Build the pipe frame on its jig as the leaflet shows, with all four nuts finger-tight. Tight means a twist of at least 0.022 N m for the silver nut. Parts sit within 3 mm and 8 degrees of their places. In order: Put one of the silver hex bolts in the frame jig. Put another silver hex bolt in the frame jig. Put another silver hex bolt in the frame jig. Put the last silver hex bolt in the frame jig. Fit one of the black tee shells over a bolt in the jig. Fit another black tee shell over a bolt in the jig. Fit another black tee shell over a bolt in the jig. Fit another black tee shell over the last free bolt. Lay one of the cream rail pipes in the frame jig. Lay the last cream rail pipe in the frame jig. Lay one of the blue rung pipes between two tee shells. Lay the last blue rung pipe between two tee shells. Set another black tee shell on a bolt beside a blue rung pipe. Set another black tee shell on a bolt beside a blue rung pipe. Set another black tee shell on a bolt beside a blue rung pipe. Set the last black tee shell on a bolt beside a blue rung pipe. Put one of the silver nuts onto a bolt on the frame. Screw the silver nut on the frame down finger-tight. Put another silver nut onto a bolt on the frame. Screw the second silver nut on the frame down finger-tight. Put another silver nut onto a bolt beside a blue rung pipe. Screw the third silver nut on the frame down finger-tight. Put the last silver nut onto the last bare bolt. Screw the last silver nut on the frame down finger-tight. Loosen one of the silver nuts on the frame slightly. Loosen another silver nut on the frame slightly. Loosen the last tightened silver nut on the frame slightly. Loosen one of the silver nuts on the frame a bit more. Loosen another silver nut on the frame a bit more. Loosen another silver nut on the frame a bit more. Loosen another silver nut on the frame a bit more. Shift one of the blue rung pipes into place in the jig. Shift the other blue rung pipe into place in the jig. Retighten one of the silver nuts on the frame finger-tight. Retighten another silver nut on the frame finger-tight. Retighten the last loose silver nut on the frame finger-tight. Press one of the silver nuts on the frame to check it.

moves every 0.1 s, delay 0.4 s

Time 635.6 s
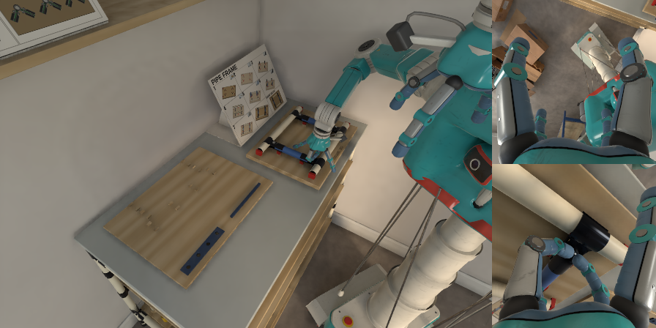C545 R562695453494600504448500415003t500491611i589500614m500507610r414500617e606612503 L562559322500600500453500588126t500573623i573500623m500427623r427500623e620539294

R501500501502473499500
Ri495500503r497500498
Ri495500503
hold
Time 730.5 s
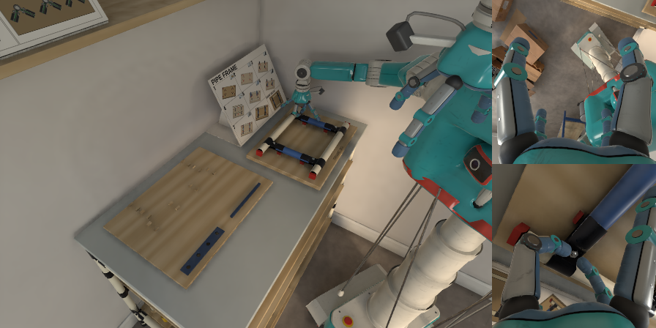C545 R558694527506600496437501422015t500486611i593500611m500514611r404500608e620629499 L562559322500600500453500588126t500573623i573500623m500427623r427500623e620539294

hold
R500500500t500505500m500495500
R500501500
R500500500500501500500t500505500m500495500
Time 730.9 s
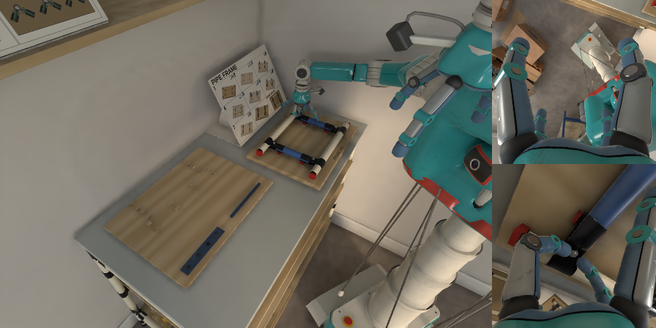C545 R558694527506600497437501423015t500486611i593500611m500514611r404500608e620629499 L562559322500600500453500588126t500573623i573500623m500427623r427500623e620539294

R500499500500502500500t500505500m500495500
R501499500500502500500t500502499m500497498
R501499500500505500500t500503497i502500498m500494495r503500502
R501500501500517499500t500504497i501500499m500492495r504500504e499506497
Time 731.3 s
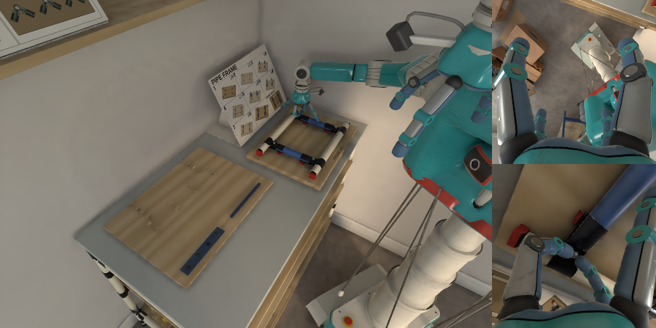C545 R558695527506600497436501423006t500491611i593500611m500510611r404500608e620629499 L562559322500600500453500588126t500573623i573500623m500427623r427500623e620539294

R500499500501529499500t500505497i500500499r504500504
R500499500502534499500i499500500m500492496r504500503
R500499500502532499500t500506496m500491494r503500502
R500500500501520499500
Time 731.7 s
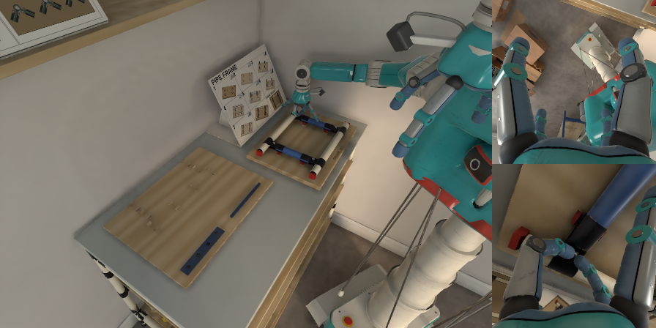C545 R558695527506600496431501428005t500491611i593500612m500510611r405500610e620630499 L562559322500600500453500588126t500573623i573500623m500427623r427500623e620539294

Rt500507495i502500499m500489493r504500503
hold
Rt500508493i501500499m500488491r505500504
R501500500500500500500t500507495m500490493r503500502
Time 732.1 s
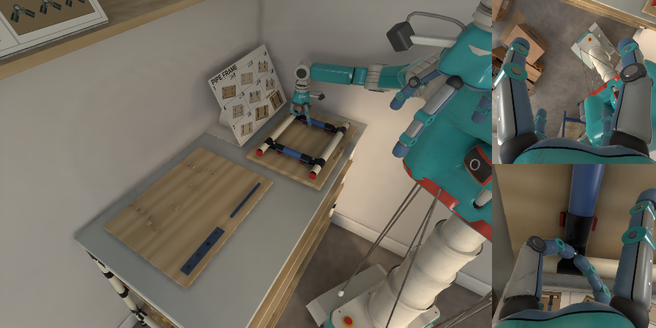C545 R558695527506600496405504469005t500491612i588500615m500509612r410500613e619633497 L562559322500600500453500588126t500573623i573500623m500427623r427500623e620539294

R501499500t500502498m500497498r499500499
R500498500t500499500m500501500r497500498
Rt500497500i499500501m500502500
R501497500t500496500m500504500
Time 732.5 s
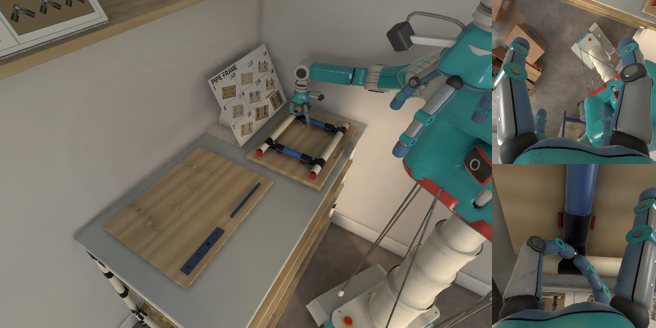C545 R558695527506600496405504470005t500491612i589500614m500509612r414500617e619633497 L562559322500600500453500588126t500573623i573500623m500427623r427500623e620539294

Rt500495500i500500501m500505500
Rt500496500
R500499500i504500497r497500497
Rr495500496
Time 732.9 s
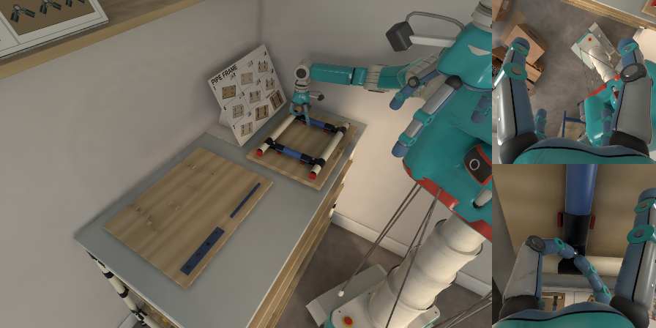C545 R558694527506600496405504470008t500489611i589500615m500511611r411500614e620633497 L562559322500600500453500588126t500573623i573500623m500427623r427500623e620539294

Ri506500495r495500495
Rr496500497
R500498500499488500500
R500498500498467501500
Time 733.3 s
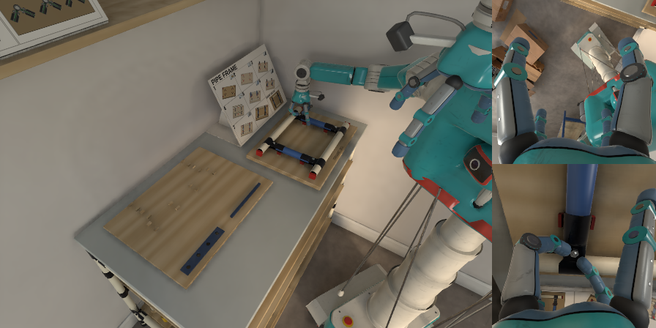C545 R558694527506600496405504470016t500486611i591500613m500515611r409500613e620633497 L562559322500600500453500588126t500573623i573500623m500427623r427500623e620539294

R500498501498453502500i503500497
R501498500497449502500r500500499
R501498500497449502500i503500497
R501499501497449502500i502500498r499500499
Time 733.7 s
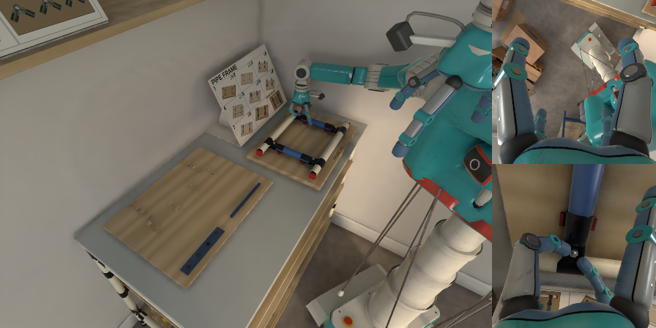C545 R558694527506600496415503448016t500485611i593500612m500515612r405500609e620631498 L562559322500600500453500588126t500573623i573500623m500427623r427500623e620539294

R500499500497448502500i502500498r498500498
R500498500497448502500i502500498r498500498
R500498500497460502500i505500496r497500497
R500498500499481501500
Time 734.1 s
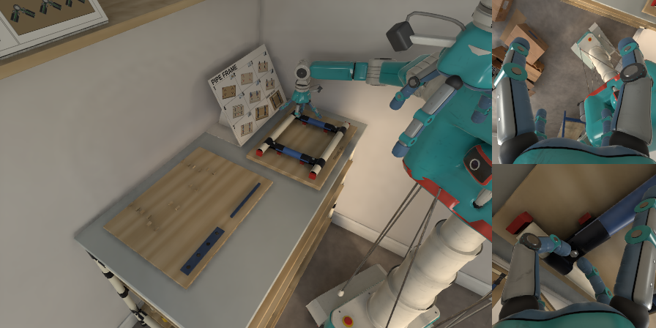C545 R558694527506600496476498403016t500485611i592500612m500515612r407500611e620627500 L562559322500600500453500588126t500573623i573500623m500427623r427500623e620539294

R501499500500495500500r497500497
R501499500
hold
Rt500505500m500495500r496500496
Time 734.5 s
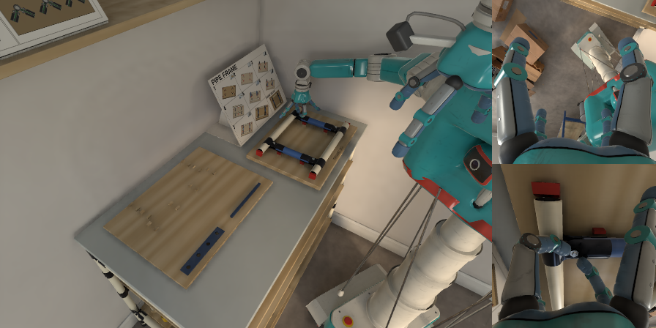C545 R558694527506600496531495405016t500485611i594500611m500514611r407500612e620624501 L562559322500600500453500588126t500573623i573500623m500427623r427500623e620539294

R501500500
R501501500500501500500t500505500m500495500
R500500500500503500500t500505500m500496501
R500500500500504500500t500505500m500496501
R501500500500505500500t500500499m500496501
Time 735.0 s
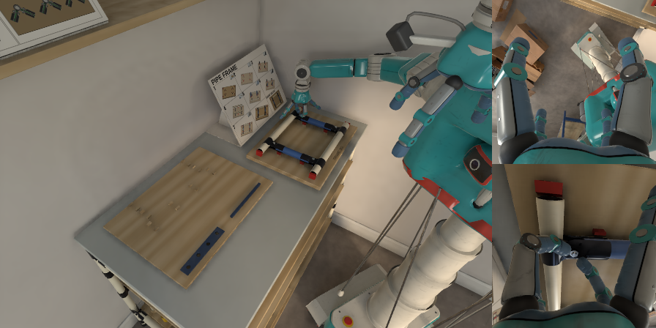C545 R558694527506600496532495405011t500488611i596500609m500512611r408500612e620624501 L562559322500600500453500588126t500573623i573500623m500427623r427500623e620539294

R501500500501514500500t500504497m500496497r496500497
R501500500502530499500t500511491i498500502m500487489r499500499
R501500500502541498500t500517485i495500504m500481480r502500501e500511495
R500500500502545498500t500518484i493500506m500478478r505500504
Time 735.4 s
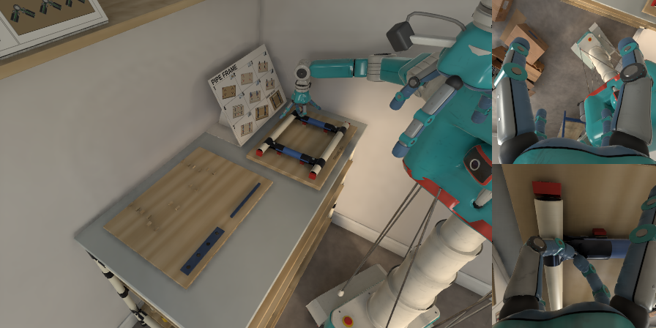C545 R558694527506600496527495404003t500491612i596500609m500508611r408500612e620624501 L562559322500600500453500588126t500573623i573500623m500427623r427500623e620539294

R500500500503545498500r505500504
R500500499503544498500i495500504r505500504
R499500500502545499500i495500503r506500504
R499500501502545499500i496500503r506500504
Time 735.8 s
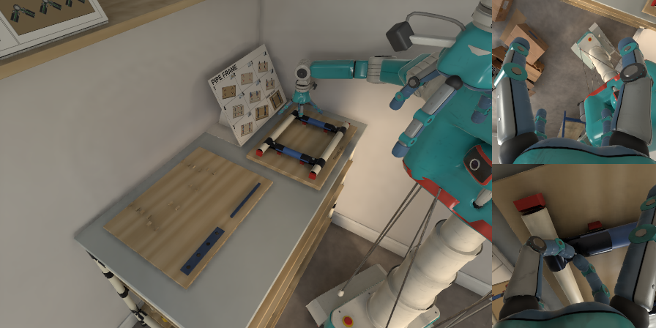C545 R558694527506600496480497402003t500491612i593500612m500508611r408500612e620628499 L562559322500600500453500588126t500573623i573500623m500427623r427500623e620539294

R499500501503545498500
R499500501503545498500i496500502r505500503
R499500501502535499500i499500501m500478477
R500500499501517500500
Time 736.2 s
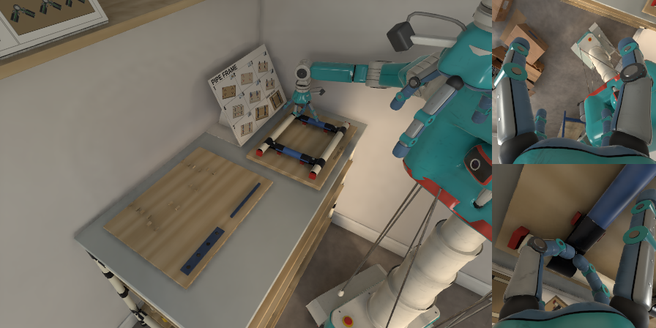C545 R558694526506600496423502437002t500492612i586500617m500508611r414500617e620632498 L562559322500600500453500588126t500573623i573500623m500427623r427500623e620539294

R500500499i498500501r502500501
Ri499500501r502500501
hold
R500499499t500509493m500487490
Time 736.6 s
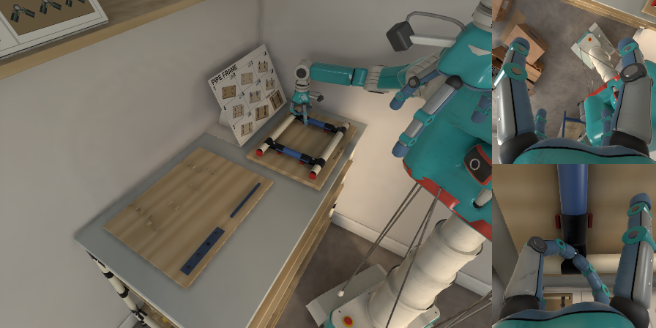C545 R558694527506600497401505487002t500492612i584500618m500508611r419500620e619634496 L562559322500600500453500588126t500573623i573500623m500427623r427500623e620539294

R500498499t500501500m500499500r499500500
R500497499499487500500t500498500m500501500
R500496499497463501500t500497500m500503500
R501495499496447502500t500495500m500505500
R501496500497443503500t500494499i504500497m500506500r496500497
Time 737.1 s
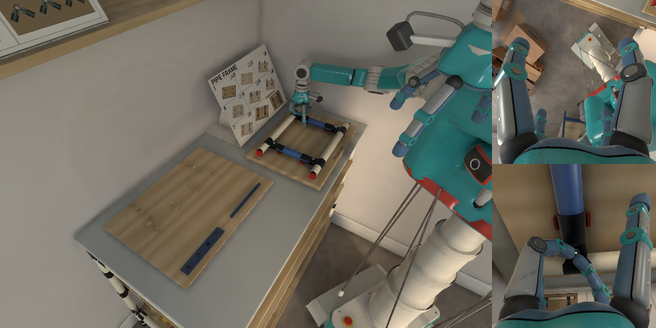C545 R558694527506600497401505489002t500492612i583500619m500508611r420500620e619634496 L562559322500600500453500588126t500573623i573500623m500427623r427500623e620539294

R500498501497442503500t500496499i508500494r490500493
R500499500496442502500i508500494
R500499500496441502500i507500494r492500494
R500501500497442503500i506500495r493500494
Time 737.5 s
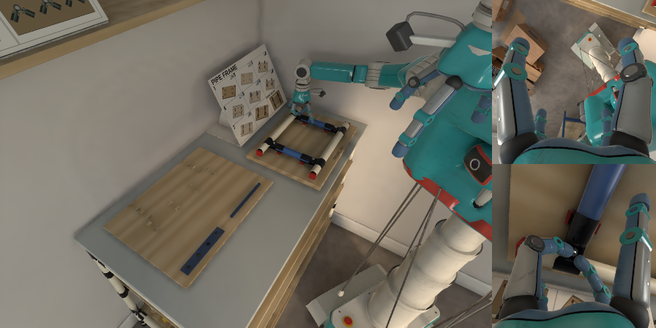C545 R558693527506600496431502428011t500487612i584500618m500511611r419500620e620629499 L562559322500600500453500588126t500573623i573500623m500427623r427500623e620539294

R500501500498455502500i505500496r494500495
R500500500499478501500i504500497r495500496
Rt500501500
R501498500
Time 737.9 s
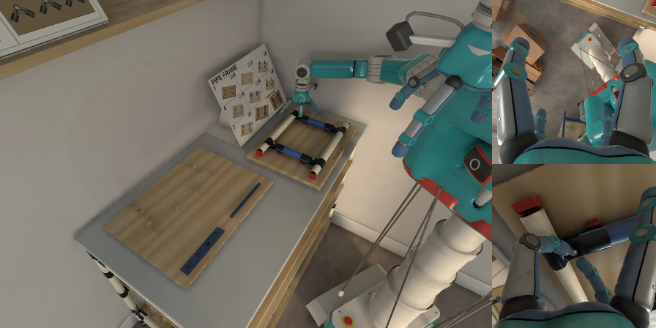C545 R558694527506600496513496401015t500485611i592500612m500514611r409500613e620625501 L562559322500600500453500588126t500573623i573500623m500427623r427500623e620539294

hold
hold
R500499500501519499500
R500499500502538498500
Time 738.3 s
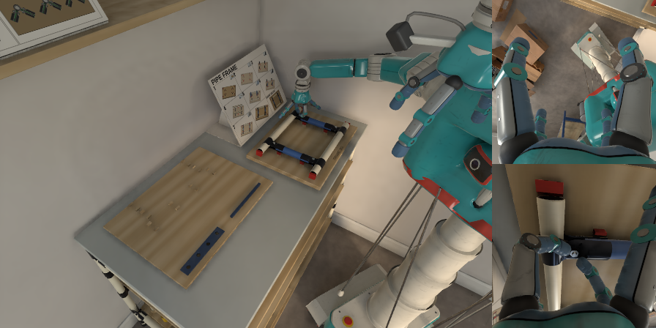C545 R558694527506600497532495405015t500486611i596500609m500514611r404500608e620624501 L562559322500600500453500588126t500573623i573500623m500427623r427500623e620539294

R500498501502544498500
R500498501502541499500e500510496
R501499500502525499500
hold
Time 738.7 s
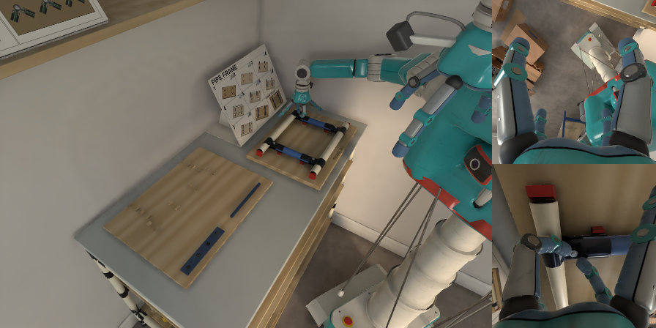C545 R558694527506600496504496400014t500486611i596500609m500514611r404500609e620625501 L562559322500600500453500588126t500573623i573500623m500427623r427500623e620539294

R500498500500501500500
hold
Rt500504500m500496500
R501500500t500505500
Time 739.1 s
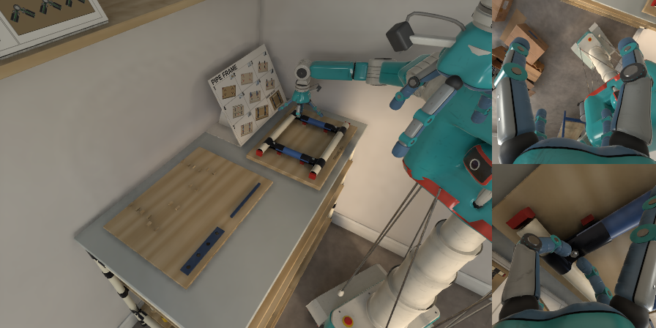C545 R558694527506600496465499406014t500486611i596500609m500514611r404500609e620628500 L562559322500600500453500588126t500573623i573500623m500427623r427500623e620539294

R501501500t500505500m500495500
R501501499500501500500t500505500m500495500
R500499499500502500500t500505500m500495500
R501499500500502500500t500502498m500497498
R500500500500505500500t500504496i498500501m500494495r502500501
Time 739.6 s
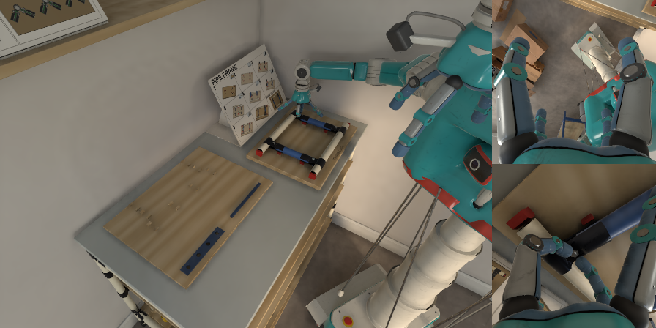C545 R558695527506600496465499406008t500490611i596500609m500511611r404500609e620628499 L562559322500600500453500588126t500573623i573500623m500427623r427500623e620539294

R500500500501517499500i497500502r503500502
R500499500502529499500i497500502r503500502
R500499500502534499500i496500503m500493495r504500503
R501499500501532499500
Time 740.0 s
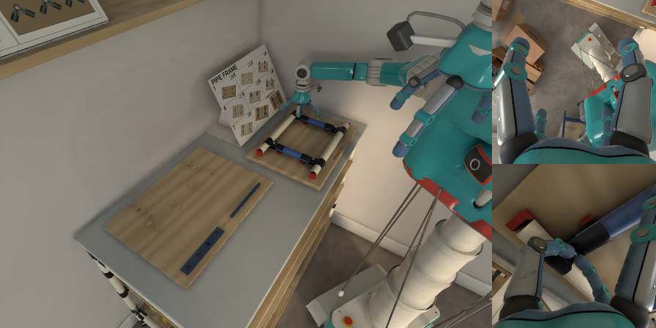C545 R558695527506600496462499407005t500492612i596500609m500510612r404500609e620628499 L562559322500600500453500588126t500573623i573500623m500427623r427500623e620539294

R501499500501520499500t500506496m500492494
Rt500507495i497500503m500490493r503500503
hold
Rt500508494i495500504m500488491r505500504
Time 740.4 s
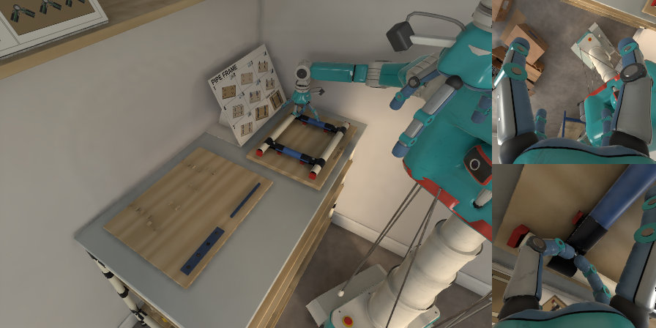C545 R558695527506600496427502431005t500491611i592500612m500510611r408500612e620631498 L562559322500600500453500588126t500573623i573500623m500427623r427500623e620539294

Rt500506496i497500502m500491494r503500502
Rt500502499i501500499m500497498r499500499
R501498500t500499500m500501500
Rt500497500i503500498m500502500r497500498
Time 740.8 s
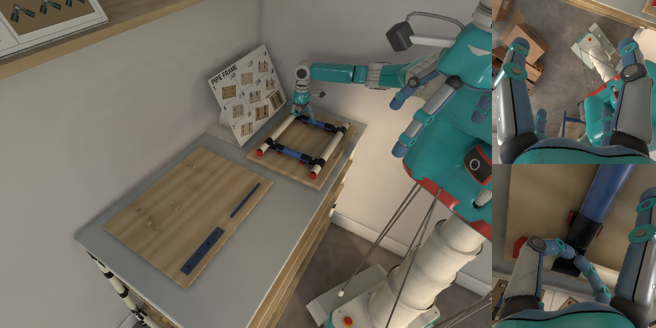C545 R558695526506600496420503440005t500491611i589500614m500510611r411500614e620631498 L562559322500600500453500588126t500573623i573500623m500427623r427500623e620539294

R500497500t500496500m500504500
Rt500495500i501500499m500504500r499500499
Ri503500497r497500497
Ri505500496r495500496
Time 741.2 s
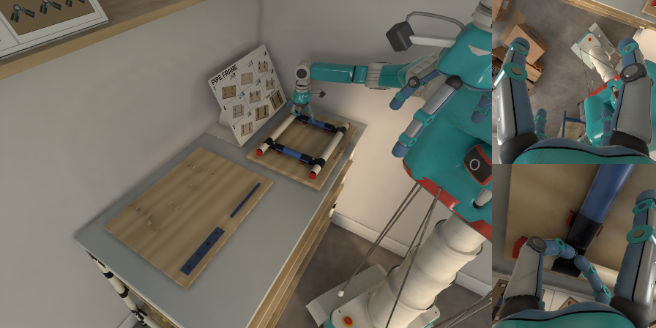C545 R558695526506600496420503440006t500491611i589500615m500510611r411500615e620631498 L562559322500600500453500588126t500573623i573500623m500427623r427500623e620539294

Ri505500496r495500496
R500499500500497500500i504500497r496500497
R500498500498477501500
R501498501497456502500
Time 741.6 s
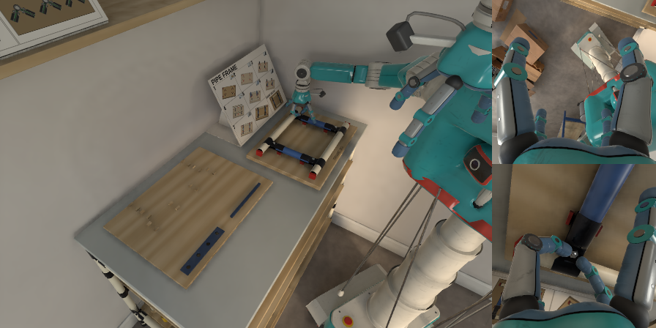C545 R558694526506600496420503440015t500486611i591500613m500514611r409500613e620631498 L562559322500600500453500588126t500573623i573500623m500427623r427500623e620539294

R501498500497448502500
R501498500497446502500
R500499500497445502500
R500499500497449502500
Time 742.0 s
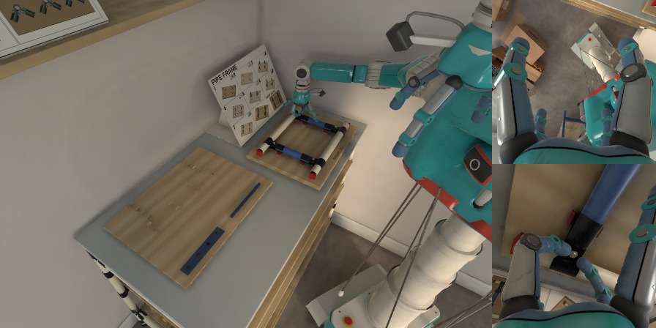C545 R558694526506600496437501423015t500486611i596500609m500514611r404500609e620629499 L562559322500600500453500588126t500573623i573500623m500427623r427500623e620539294

R500499500498468502500
R501498500499489501500
hold
hold
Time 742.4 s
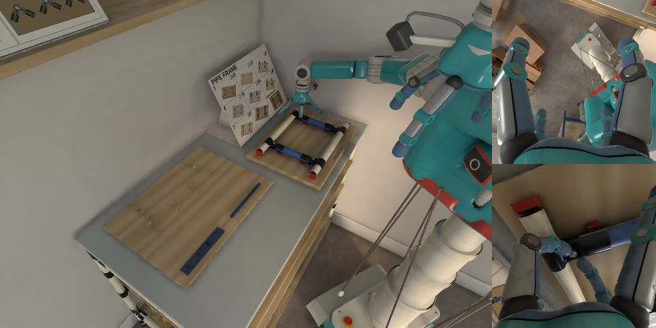C545 R558694526506600497514496401015t500486611i596500609m500514611r404500609e620624501 L562559322500600500453500588126t500573623i573500623m500427623r427500623e620539294

R500500501t500504500m500496500
R499501501t500505500m500495500
R499501500500502500500t500505500
R500500500500504500500t500505500m500496501
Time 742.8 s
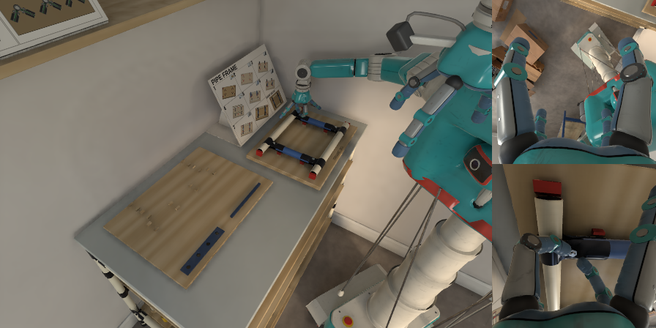C545 R558694526506600496532494405015t500486611i596500609m500514611r404500609e620624501 L562559322500600500453500588126t500573623i573500623m500427623r427500623e620539294

R501500500501504500500m500496501
R501500500501507499500t500500499m500496501
R501500500501521499500t500504497m500496497
R501500500502536499500t500505496i499500501m500496496r501500501
